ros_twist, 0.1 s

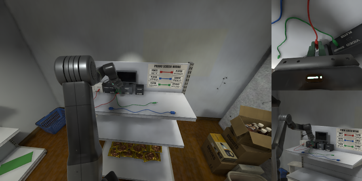R 515 -433 71, 3 -26 -96, 99 11 0, 10. Base. Camera -102 -62 524, 63 -57 -53, -67 -74 0

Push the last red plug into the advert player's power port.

twist: {linear: {x: 0.136, y: 0.085, z: -0.007}, angular: {x: 0.00, y: 0.04, z: 0.71}}
gripper: {position: 0.000}
cmd_vel: {linear: {x: 0.000, y: 0.000}, angular: {z: 0.00}}
